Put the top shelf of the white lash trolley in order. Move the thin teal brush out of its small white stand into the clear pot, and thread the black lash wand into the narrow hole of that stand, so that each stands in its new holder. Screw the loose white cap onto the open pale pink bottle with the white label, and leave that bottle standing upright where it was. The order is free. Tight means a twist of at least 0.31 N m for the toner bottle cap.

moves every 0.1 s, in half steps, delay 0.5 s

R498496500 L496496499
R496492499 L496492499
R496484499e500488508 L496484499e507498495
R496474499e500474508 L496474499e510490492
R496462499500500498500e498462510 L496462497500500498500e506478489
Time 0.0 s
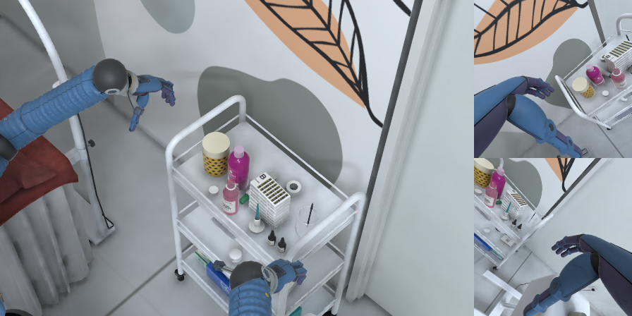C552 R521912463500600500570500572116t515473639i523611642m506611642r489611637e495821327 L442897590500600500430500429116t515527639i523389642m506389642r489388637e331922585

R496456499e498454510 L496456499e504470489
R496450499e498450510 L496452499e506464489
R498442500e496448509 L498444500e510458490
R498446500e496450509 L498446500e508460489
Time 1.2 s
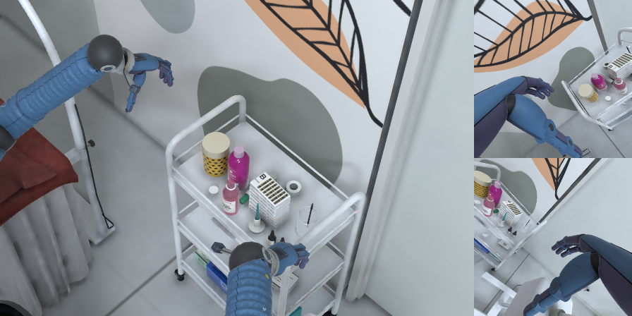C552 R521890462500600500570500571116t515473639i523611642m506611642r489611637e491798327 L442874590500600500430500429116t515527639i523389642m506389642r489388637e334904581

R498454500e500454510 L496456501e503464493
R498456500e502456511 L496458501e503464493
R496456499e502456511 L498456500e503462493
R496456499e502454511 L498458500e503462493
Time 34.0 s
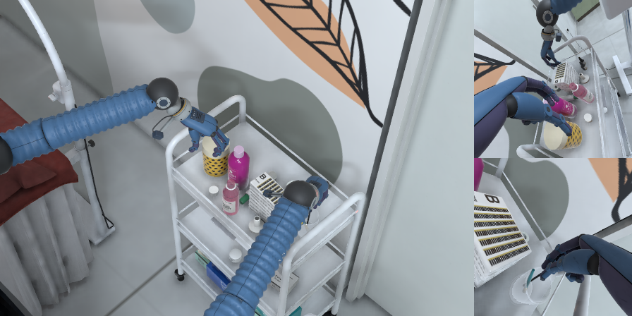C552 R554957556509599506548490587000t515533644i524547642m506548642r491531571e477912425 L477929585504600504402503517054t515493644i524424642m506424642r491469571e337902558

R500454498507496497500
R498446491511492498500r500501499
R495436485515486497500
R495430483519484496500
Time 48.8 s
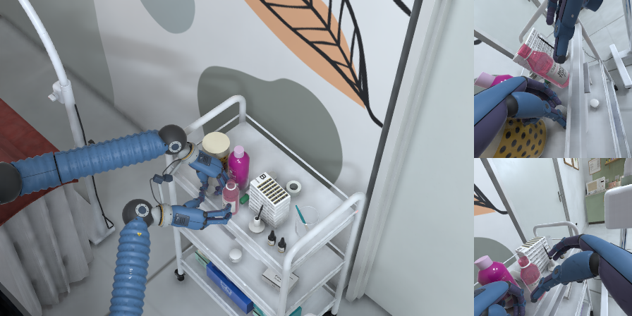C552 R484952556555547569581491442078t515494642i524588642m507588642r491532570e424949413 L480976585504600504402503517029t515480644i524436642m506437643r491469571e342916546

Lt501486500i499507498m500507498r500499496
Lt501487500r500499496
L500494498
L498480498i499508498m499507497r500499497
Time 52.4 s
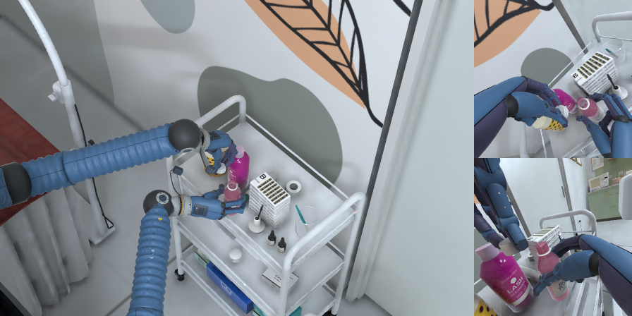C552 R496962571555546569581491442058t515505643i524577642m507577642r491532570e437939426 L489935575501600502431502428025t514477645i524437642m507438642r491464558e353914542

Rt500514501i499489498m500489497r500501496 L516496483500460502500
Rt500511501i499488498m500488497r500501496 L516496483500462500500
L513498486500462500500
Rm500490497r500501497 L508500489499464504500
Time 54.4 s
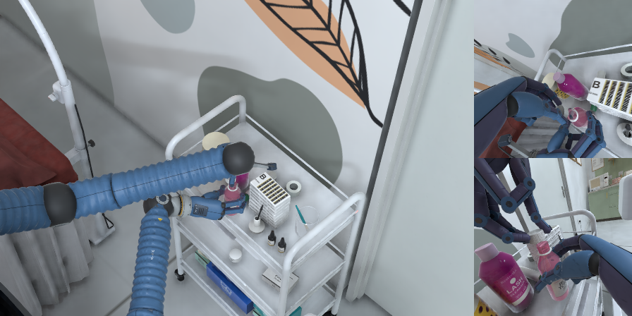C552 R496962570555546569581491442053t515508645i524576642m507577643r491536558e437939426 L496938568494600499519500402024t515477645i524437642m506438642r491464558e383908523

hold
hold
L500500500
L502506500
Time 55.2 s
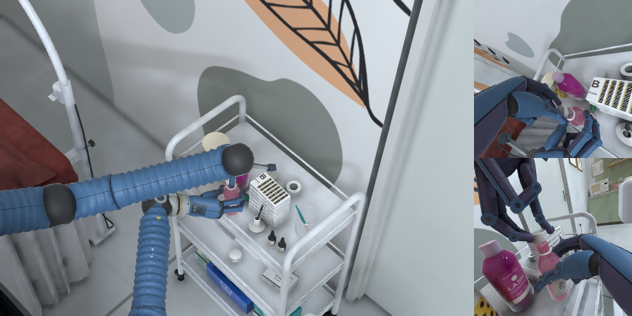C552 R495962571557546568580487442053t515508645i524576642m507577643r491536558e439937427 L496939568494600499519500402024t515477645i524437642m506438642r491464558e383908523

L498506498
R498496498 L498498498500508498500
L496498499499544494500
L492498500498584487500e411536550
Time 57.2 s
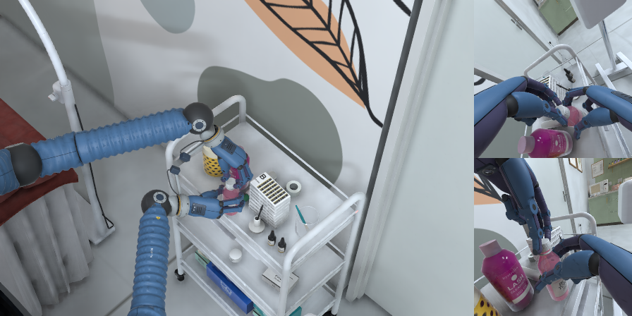C552 R495962571557546568580486442053t515508644i524576642m506577642r491536558e439937427 L496944570500600501416500554024t514477645i524437642m506438642r491464558e361897550

L496496497500500500500
hold
L498498498
Rt501517501i498490498m500490497 L500498498t501489500i499507498m501505498
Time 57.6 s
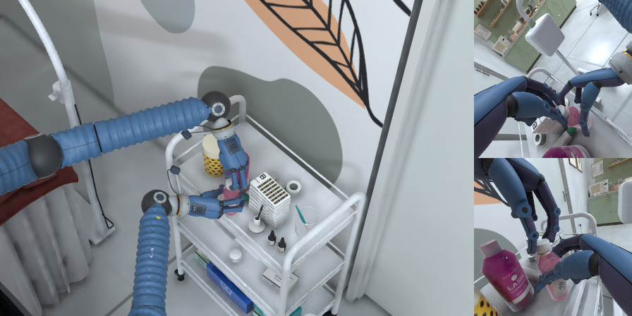C552 R495962571557546568580486442053t516508644i524576642m506576642r491536558e439937427 L496944570501600500448501586024t514477645i524437642m506438642r491464558e373889548

Rt501528502i498485497m500485496 Lt500496500i500502499m500502499
Rt501529501i498484496m500484495 Lt500501500i500499500m500499500
hold
Ri498482496m500483495 Lt500501500i500499500m500499500
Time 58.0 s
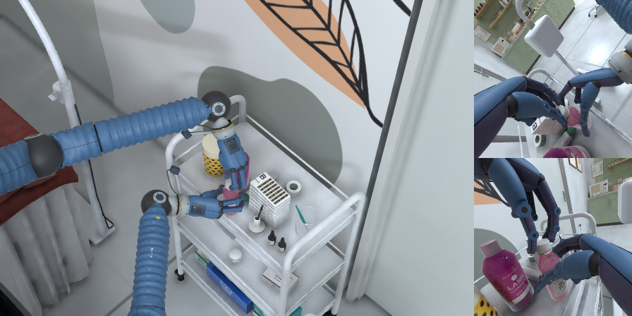C552 R495962571557546568580486442053t515508644i524576642m506576642r491536558e439937427 L496944570501600500448501586024t514477645i524437642m506438642r491464558e373889548

Lt500501500
Lt500503500i500497500m500497500
Lt500508500i499494500m500493500r500502503
Lt500510500i499492500m500490500r500502506
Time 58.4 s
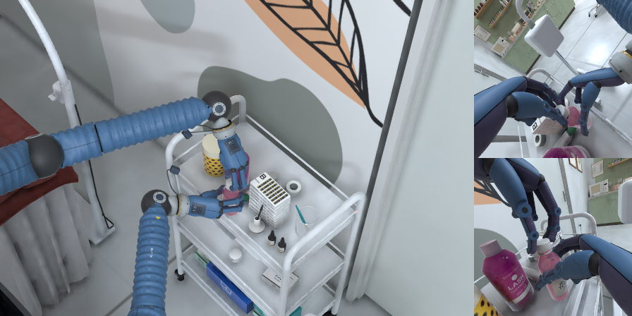C552 R495962571557546568580486442050t515511645i524576642m506577642r491536558e439937427 L496944570501600500448501586028t514478645i524435642m506436643r491464558e373889548

Li500495500m500493500r500502506
Li500499500m501498500r500501507
Lt501501500r500502506
L499496496500494500500r500502505e504494501
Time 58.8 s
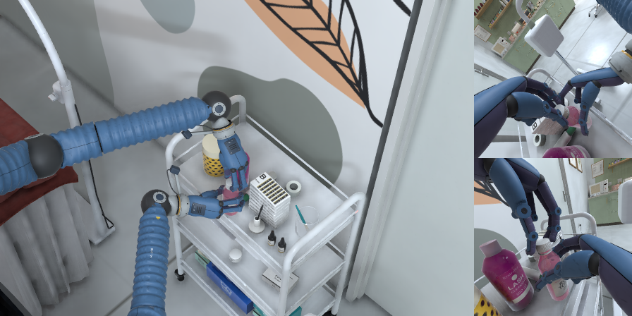C552 R495962571557546568580486442050t515511645i524576643m506577643r491536558e439937427 L496944570501600500448501586034t514481645i524432642m506433643r491464559e373889548

L501502494500458500500
L501506494502418500500m500501500
L497506493500404500500r500500501e427564506
L499498494500406498500
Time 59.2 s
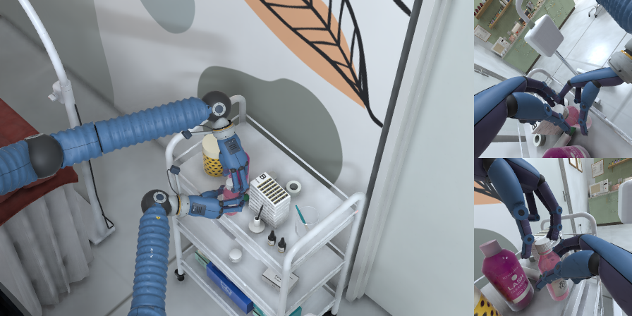C552 R495962571557546568580486442050t515512645i524576643m506577643r491536558e439937427 L496944570501600500448501586047t514489645i523428642m506427643r491467567e373889548

L501496494500408498500
L501496496500410498500
R503496496 L501498496500412498500
L501498496500410498500
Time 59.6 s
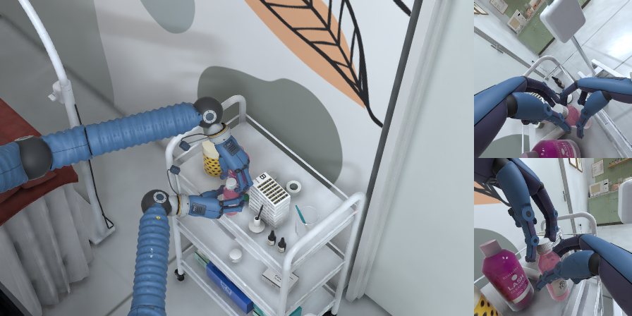C552 R495962571557546568580486442050t515512645i524576643m506577643r491536558e439937427 L496946569499600500415499553046t515489645i523428642m507428643r491469570e361897551

L501498494500408500500
L501496496502404500500
L501496496502398500500
L501496496502394500500
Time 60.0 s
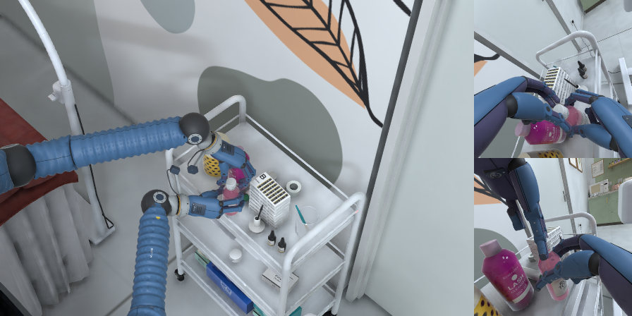C552 R495962571557546568580486442050t515512645i524576643m506577643r491536558e439937427 L496946569500600500401500489046t515489645i523428642m507428643r491468570e352905550

R498498498 L501498494502394502500
L503496496504394503500
L501496496504400503500e593480441
L501496494504436503500
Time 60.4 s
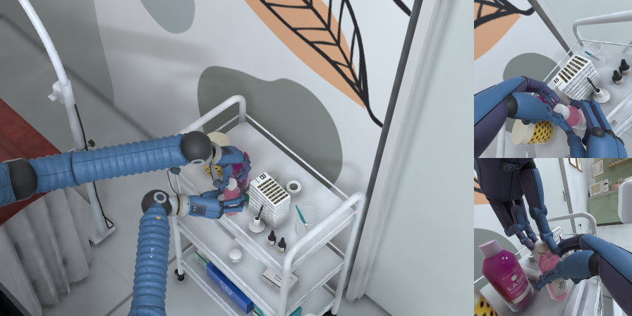C552 R495962571557546568580486442050t515512645i524576643m506577643r491536558e439937427 L496946569501600498431499428046t515489645i523428642m507428643r491468570e357912542

hold
L496498497502496502500
R498496500
hold
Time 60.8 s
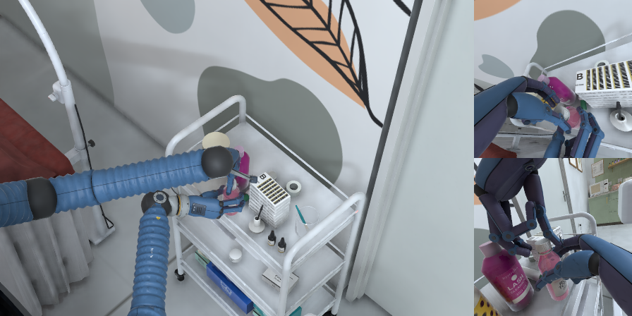C552 R495962571557546568580486442050t515512645i524576643m507577643r491536558e439937427 L496946569502600499500499400046t515489645i523428642m507428643r491468570e373912529

L501498496
R500496498 Lt500501500i500502500m500502500
L501498496t500497500i500505500m500506500
Li500505500
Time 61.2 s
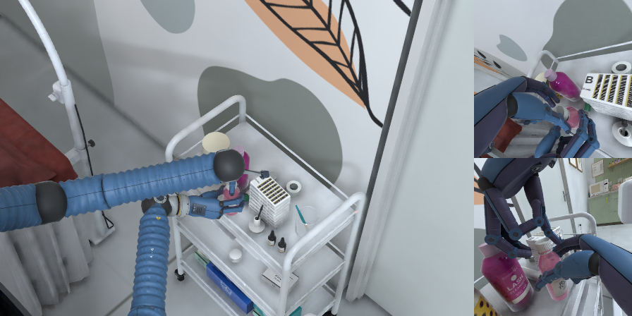C552 R495962571557546568580486442050t515512645i524576643m507577643r491536558e439937427 L496946569501600500510500401046t515489645i523428642m507428643r491468570e376911527

Li500506500m500506500
Lt500497500i500506500m500506500
Rt502524500i498483496 Lt500502500i500506500m500506500
Li500506500m500506500
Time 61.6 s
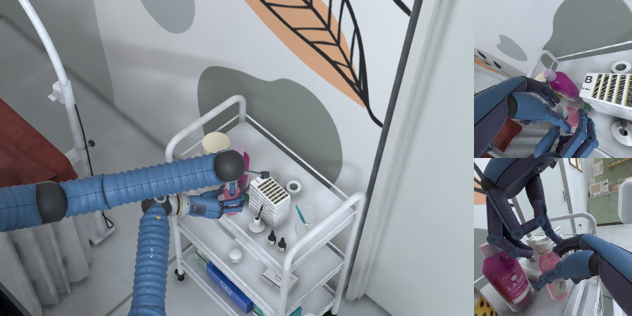C552 R495962571557546568580486442050t515512645i524576643m507577643r491536558e439937427 L497946569500600500510500401044t515489645i523430642m507430643r491468570e376911527

Li500506500m500506500
Li500500499m500506499
Lt500495500i500503498m500503498
L498496498500508500500t501482501i499508497m499507496r500500497
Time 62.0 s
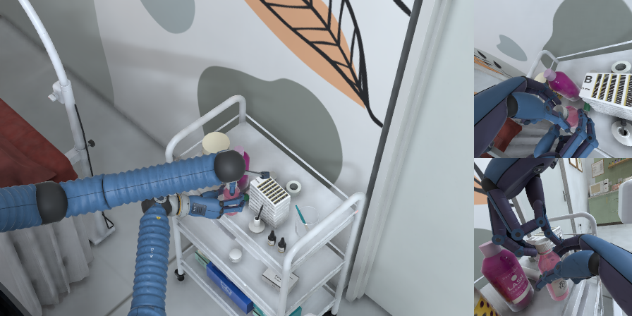C552 R495962571557546568580486442050t515511645i524576643m507577643r491536558e439937427 L497946568500600500510500401034t515487645i523438643m507438643r491468570e377911527

L498496498500544500500t501477501i498511497m499509495r500500496
L498496498500584500500e433512550
L496498499500606500500t500478500i498514495m500513494r500499496
R498498500 L496498499498612500500t500476500i498516494m500514494r500499496
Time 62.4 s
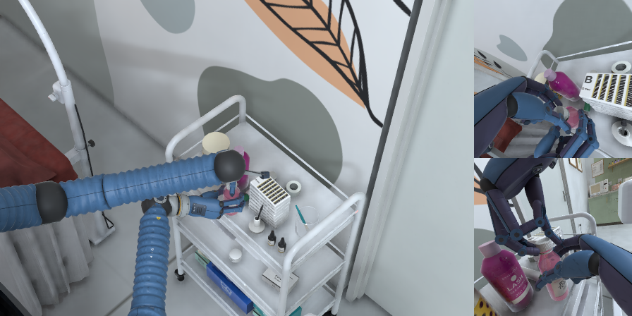C552 R495962571557546568580486442050t515511645i524576643m506577643r491536558e439937427 L497946569500600500510500401033t515489645i524440642m507443643r491468570e377911527

L496498499498612498500t500472499i497518493m500515493e431484560
L498498498498610498500t501471499m499516492r500499497
L498498498498604498500r500499497
R502498498 L498498498496596499500m499517492r500499497
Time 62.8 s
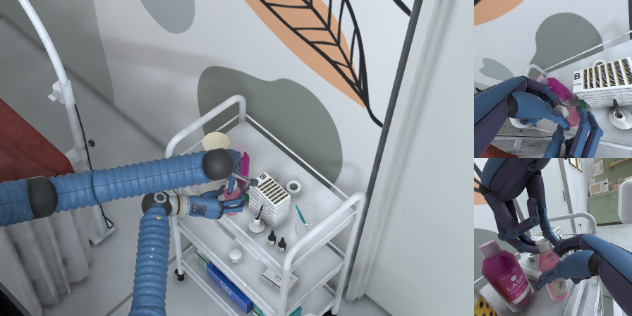C552 R495962571557546568580486442050t516511645i524576643m506577643r491536558e439937427 L497946568499600501460500408028t515484645i524440642m506442642r491468566e365913535

L498498500496576499500t503472499i497518493r500499497
L500498500496550497500
Rt501524501 L498498498498534500500i497519492m500515493r500498498
L499498496500530500500
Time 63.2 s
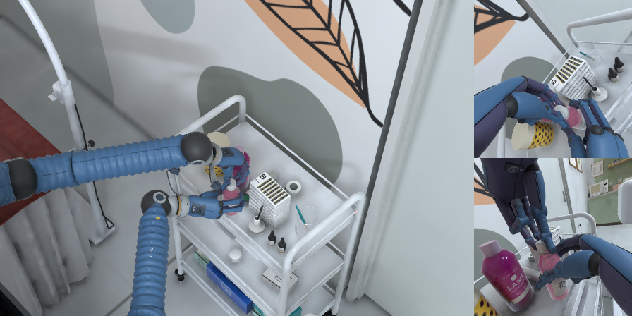C552 R495962571557546568580486442050t515512645i524576643m507577643r491536558e439937427 L496946568499600501407500464027t514483645i524441642m506442642r491467562e353908547

L499498496498530500500
R502498500 L498498498498530500500t498472499
L498498498500530502500
L496498497500530502500
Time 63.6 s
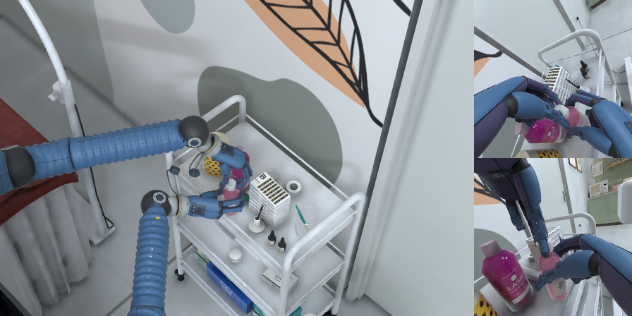C552 R495962571558546568580486441050t515512645i524576643m507577643r491536558e439937427 L496946569500600501400500505026t517483645i524440643m506444642r491465559e353903550

L499498496500530502500t496472499i496520492
L499498496500530500500
L499498496500530500500t494472499m500513494
L496498497500530502500
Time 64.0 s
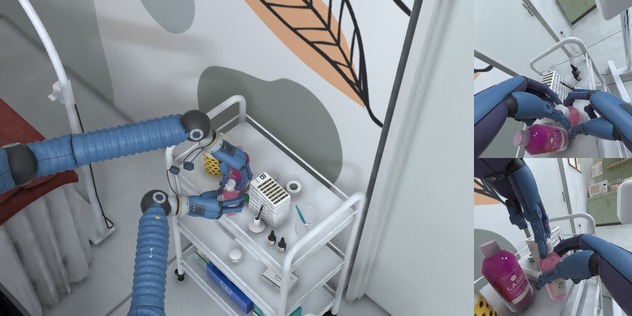C552 R495962571558546567580486441049t515513646i523576643m506577643r491536558e439937427 L496946569501600500403501526026t518483645i525440643m506444642r491464558e355901551

Rt499523500m500483496 L498498498500530502500t493473498
L498498498500532502500
L497498495500524502500
L497500495500512502500t500475498i496522491m499509495
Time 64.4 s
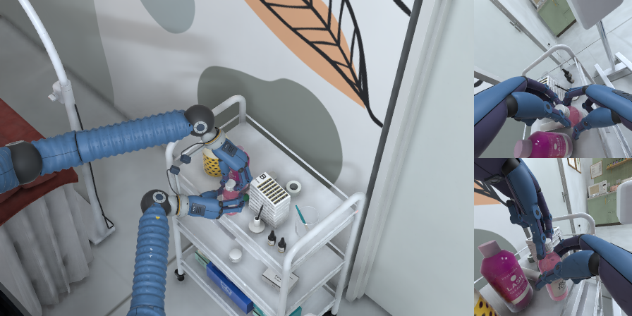C552 R495962571558546567579486441049t516512646i523575643m506577642r491536558e439937427 L496946569501600501411501545025t519482646i524440643m506444642r491464558e359899551

Lt505474498i496526490m499511495
hold
Lt507475499i496523491m500510496
Rt503524500i498486497 Lt504491501i496511496m500499501
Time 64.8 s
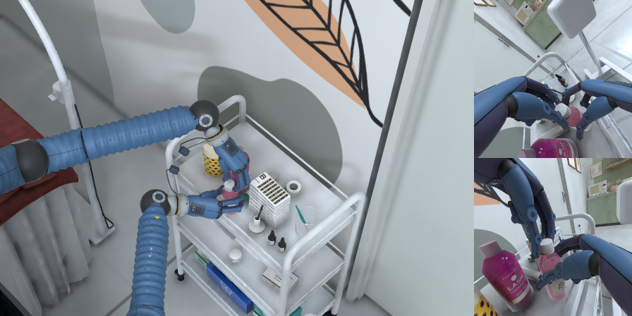C552 R495962571558546567580486441049t514512646i524575642m507577643r491536558e439937427 L496946569501600500421501561019t509478645i524440643m507448642r491464558e363896550

Lt501504500i499499500m500491504
Lt500505500i499499499
Lm500492503
Lt501503500i499500499m500493502
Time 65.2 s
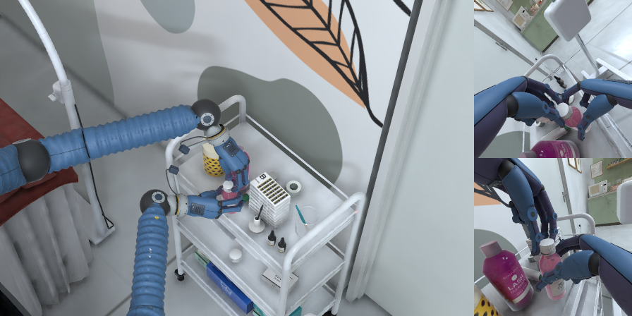C552 R495961571558546567580486441049t513512646i524575642m507577643r491536558e439937427 L497946569501600500422501563010t508474645i527441644m506457638r491464558e364896550

Lt501503500m501493502
R504500501 Lt501506500i499497499m501487503r500501501
Lt503510499i499493498m501478503r500502506
Lt504512499i498491498m501475503
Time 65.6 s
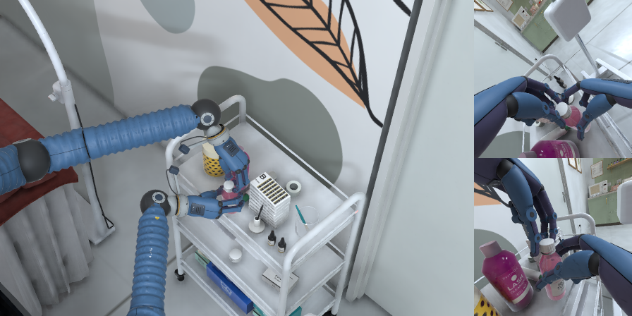C552 R495961571558546568580486441049t514512645i523575643m507577643r491536558e439937427 L496946569501600500422501563019t508478645i525436644m506453639r491464558e364896550

Lt504508499i499494499m500476501r500502507
Li500499500m500494500r500502506
Lt502499500m500502500r500502506
Lt501498500m500507500
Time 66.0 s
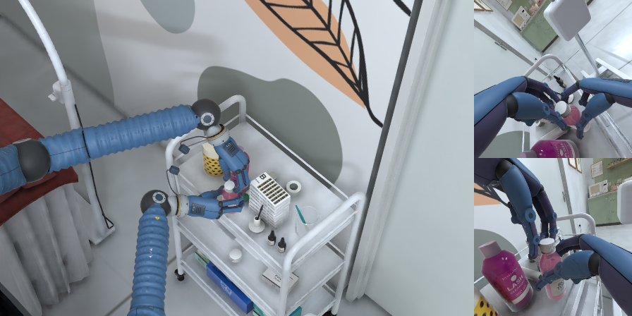C552 R495962571558546568580486441049t515512645i523576643m507577643r491536558e439937427 L496946569501600500422500563033t510484645i524432643m506441641r491465559e364896550

hold
Lr500500501
hold
hold
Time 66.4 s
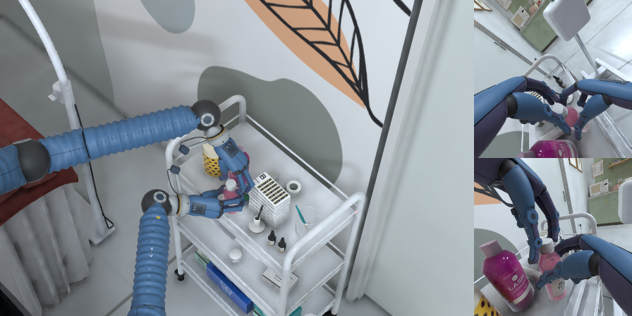C552 R495962571557546568580486442049t515513646i523576643m507577643r491536558e439937427 L496946569500600500422500563051t514492644i524427642m507424642r491468568e363896550

R500498498500500502500 L500496498500462500500
R500500498498500502500 L500496500500426500500e457538500
R500500500496500501500 L498496500500410500500
L500496498500410498500
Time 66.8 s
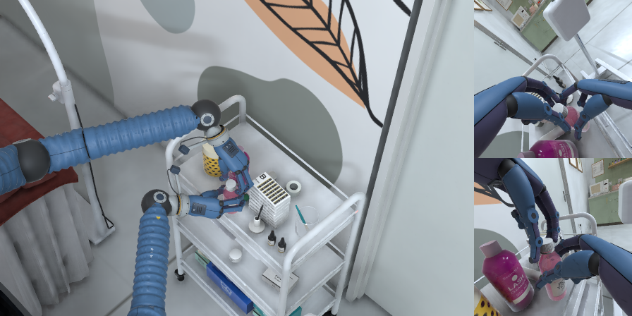C552 R495962571557546568580486442049t515513646i523576643m507577643r491536558e439937427 L496946569500600500422500563047t515490644i524428642m506428642r491468570e364896550

R502500500497500504500 L502496498500410498500
R502500500495500503500 L502498498500410500500
R502500500 L504496499502408500500
R502500500498500502500e506490511 L502496498502402500500
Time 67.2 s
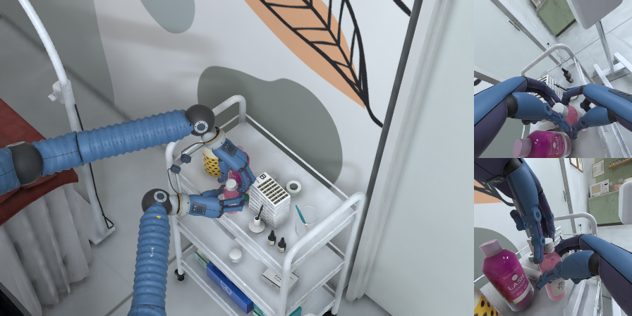C552 R495962572557548567580486442049t515513646i524576643m507577643r491536558e439937428 L496946569499600500403499525047t515490644i524428642m506428642r491468570e356902550

R502500500495500503500e514486513 L502494500502396500500
Re512488511 L502496500504422501500
R500500498 L503498496504464501500
hold
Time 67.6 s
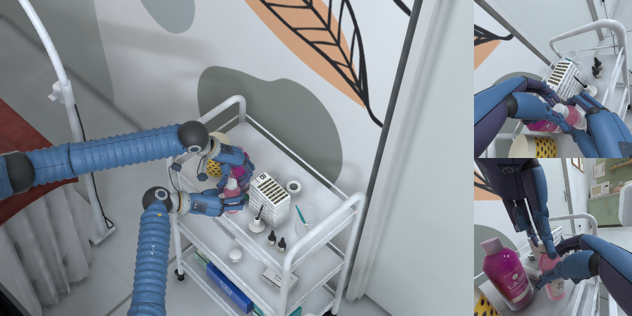C552 R496962572556550566580485443049t516513646i524576643m507577643r491536558e439936429 L496946570500600499408499460047t515490644i524428642m506428642r491468570e354909546

L498494500
R498500498
L500496498
hold
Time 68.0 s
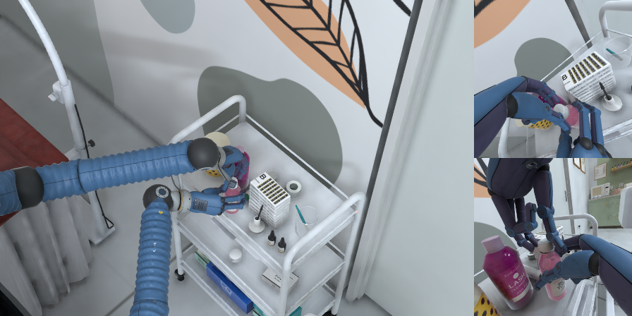C552 R496962572556552564581485443049t516513646i524576643m507577643r491536558e441935430 L497946570500600499441500419047t515490644i524428642m506428642r491468570e360912539

L503498496
hold
hold
R501500496
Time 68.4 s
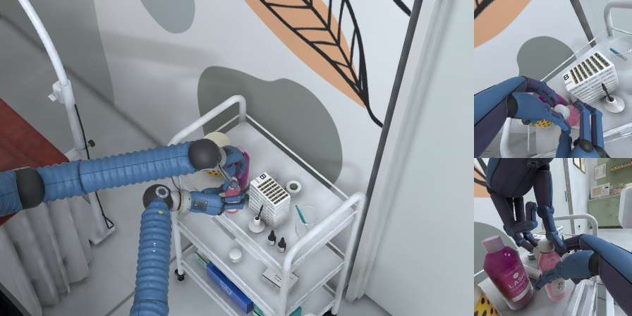C552 R496962573556553564581484443049t515513646i524576643m507577643r491536558e441935430 L497946570500600500441500419047t515490644i524428642m506428642r491468570e360912539

hold
hold
L503498496
L507498495t500497500i500502500m500502500
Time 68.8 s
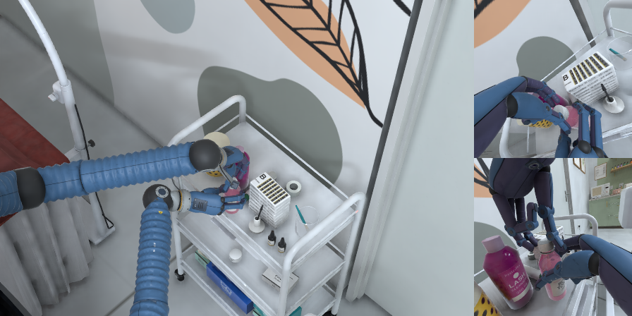C552 R496962573556553564581484443049t515513646i524576643m507577643r491536558e441935430 L497946570500600500441500419047t515490644i524428642m506428642r491468570e361912539

R500500498 Lt500495500i500504500m500505500
Lt500499500i500504500
Rt499523500i499484497m499483496 Lt500501500i500504500m500505500
Li500504500m500505500
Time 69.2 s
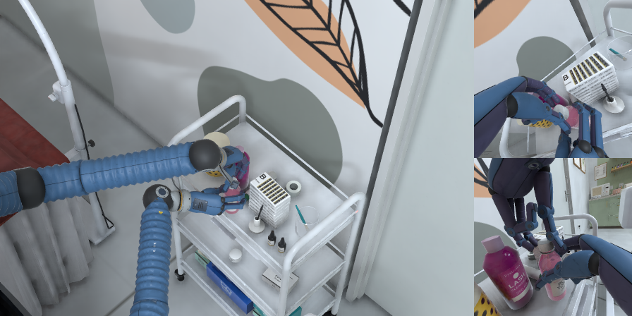C552 R496962572556553564581484443049t516513646i524576643m507577643r491536558e441935430 L497946570500600500441500419047t515490644i524428642m506428642r491468570e361912539

Li500504500m500505500
Li500504500m500505500
Li500504500m500505500
Li500504500m500505500
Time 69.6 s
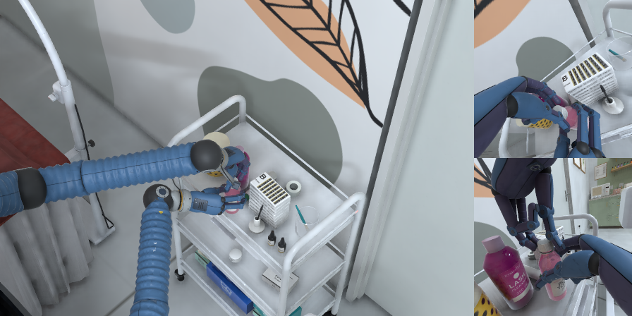C552 R496962573556553564581485443049t515513646i524576643m507577643r491536558e441935430 L498946570500600500441500419040t514487644i524432642m506433642r491468570e361912538

Li500504500m500500499
Li500504500m500499499
Li500504500
L499496496500504500500i500501500
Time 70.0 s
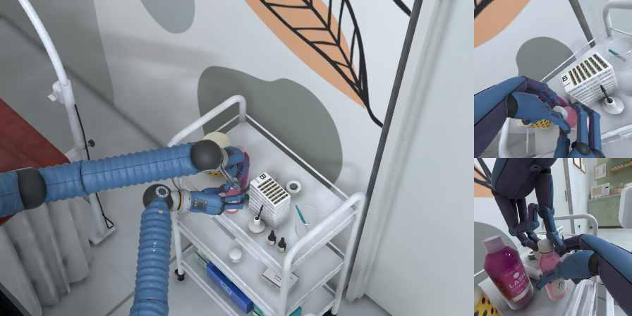C552 R496962573556553564581485443049t515513646i524576643m506577644r491536558e441935430 L498946570500600500441500419036t514488644i524437642m506439642r491468570e361912538

L499496496500514500500t501491501i499503499m500504499r500500499
L500498498500524500500t501482501i498507497m500508497r500500496
L500496500500528500500t501485501i499507497m500507497
Rt501523500 L498496500500528500500t500484501i499508497m499507497r500500496
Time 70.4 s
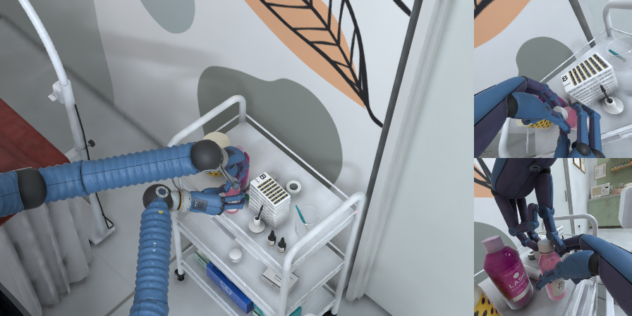C552 R496962573556553564581485443049t515513646i524576643m506577644r491536558e441935430 L498946570500600500441500419034t514489644i524441642m506438642r491468570e361912538

L498498498500528498500t500482501i498510496m499509496r500499496
L501498496500528498500t499479501i498511496m499511496
L500498498500528500500t499476500i498513495m500512495r500499497
L500498498500526500500t498473499i498515494m500513494r500499497
